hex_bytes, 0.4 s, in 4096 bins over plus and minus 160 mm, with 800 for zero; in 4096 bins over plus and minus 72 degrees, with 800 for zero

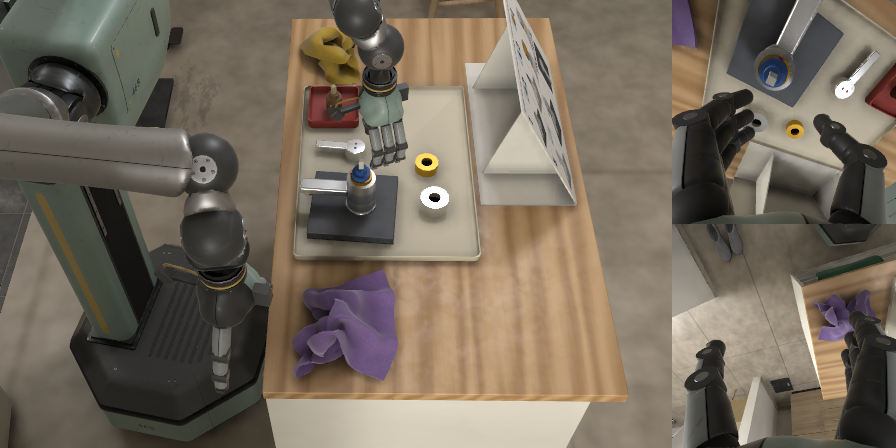R -157 987 557, 0 100 0, 21 0 98, 126, tips 0 -75 145, 23 74 147, 0 74 147, -23 74 147. L 55 1130 1039, 0 100 0, -34 -1 94, 65, tips 0 42 145, 23 -40 147, 0 -41 147, -23 -40 146. Base. Camera 1301, -2 80 60, 100 2 0

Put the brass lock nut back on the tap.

7FB80280180080080000080080080080080080080080080080080080046F90CA0180980465E7A6800800800800800800800800800800800800800800800
